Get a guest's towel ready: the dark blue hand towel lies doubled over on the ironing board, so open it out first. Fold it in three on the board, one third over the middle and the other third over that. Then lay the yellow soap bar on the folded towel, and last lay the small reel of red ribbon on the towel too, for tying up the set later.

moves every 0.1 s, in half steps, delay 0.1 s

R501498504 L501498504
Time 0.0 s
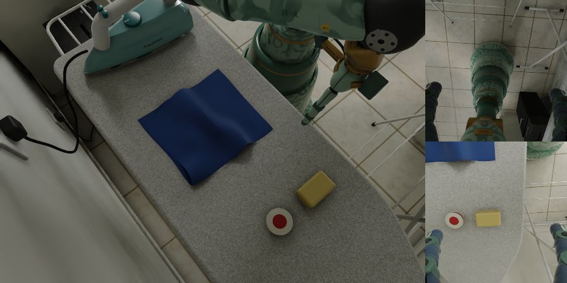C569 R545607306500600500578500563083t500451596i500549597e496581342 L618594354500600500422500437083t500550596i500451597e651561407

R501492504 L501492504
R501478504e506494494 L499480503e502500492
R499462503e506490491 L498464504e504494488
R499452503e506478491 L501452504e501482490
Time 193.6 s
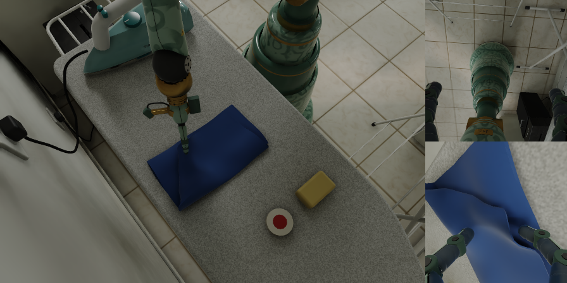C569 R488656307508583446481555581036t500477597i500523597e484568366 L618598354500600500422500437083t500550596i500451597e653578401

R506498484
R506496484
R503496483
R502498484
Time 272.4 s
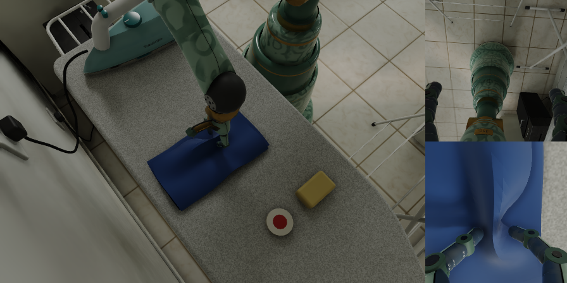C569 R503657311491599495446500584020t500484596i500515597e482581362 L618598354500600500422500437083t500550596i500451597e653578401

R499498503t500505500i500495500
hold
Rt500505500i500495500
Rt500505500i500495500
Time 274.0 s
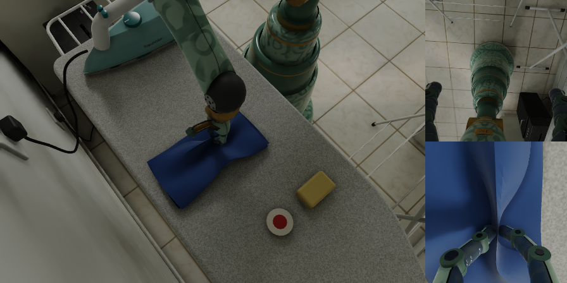C569 R503657311491599495446500584000t500495598i500506599e482581362 L618598354500600500422500437083t500550596i500451597e653578401

hold
hold
R499490503509498506500
R501482502519498511500
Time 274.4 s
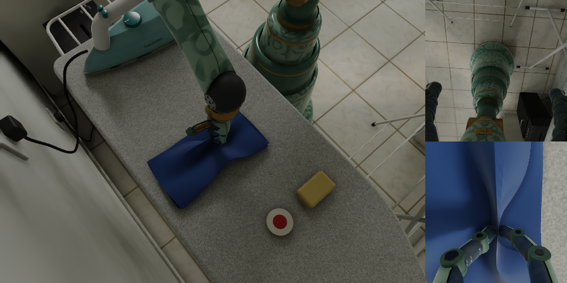C569 R503656311490599497445497583000t500495598i500506599e482581361 L618598354500600500422500437083t500550596i500451597e653578401

R503486501522498515500
R501492502522498515500
R501496502524498515500
R501498502525498517500
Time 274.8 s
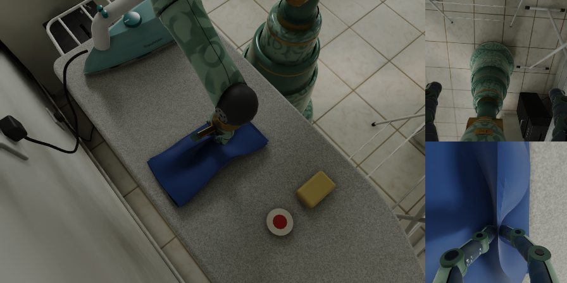C569 R503654311478597514445476580000t500495598i500506599e484585355 L618598354500600500422500437083t500550596i500451597e653578401

R501498502524498518500
R501500504523498516500
R501500504523498516500
R501498502524496515500
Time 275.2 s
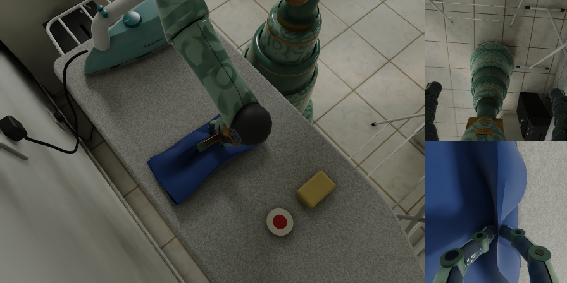C569 R503655312466589530449455573000t500495598i500506599e488592350 L618598354500600500422500437083t500550596i500451597e653578401

R501500502525496517500
R501500502523498516500
R501498502514500510500
hold
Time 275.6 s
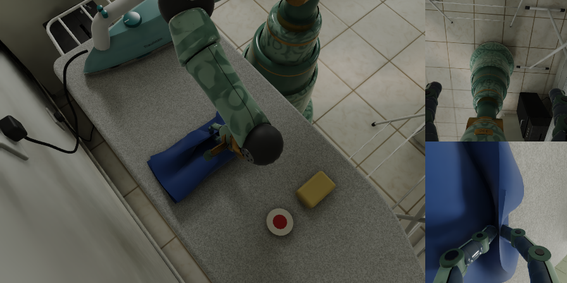C569 R503655311457579543453439564000t500495598i500506599e492599345 L618598353500600500422500437083t500550596i500451597e653578401

hold
hold
hold
R499500503
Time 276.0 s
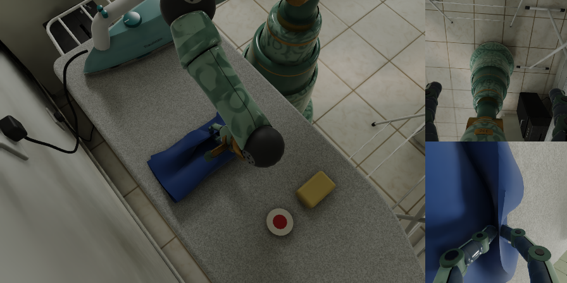C569 R503654312456579543453439564000t500495598i500506599e492599345 L618598354500600500422500437083t500550596i500451597e653578401

hold
hold
R499498503
hold
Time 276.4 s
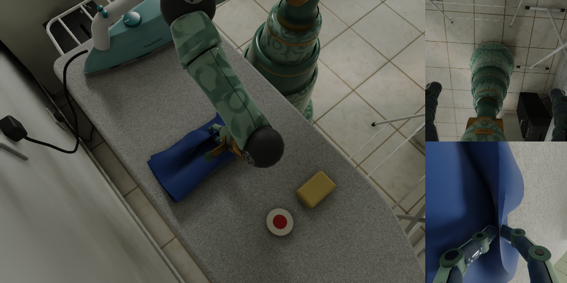C569 R503655311456579543453439564000t500495598i500506599e492599345 L618598354500600500422500437083t500550596i500451597e653578401

hold
hold
hold
R501504504
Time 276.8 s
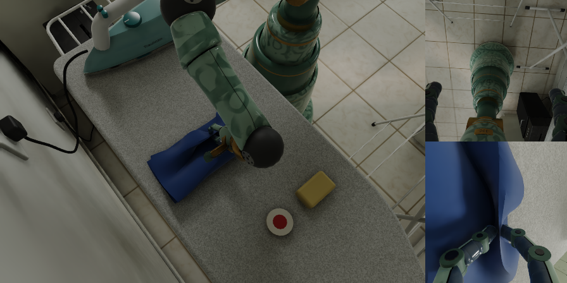C569 R503655311456579543453439564000t500495598i500506599e492599345 L618598354500600500422500437083t500550596i500451597e653578401

R501508504
R499510503497498499500
R499510503
R501510504
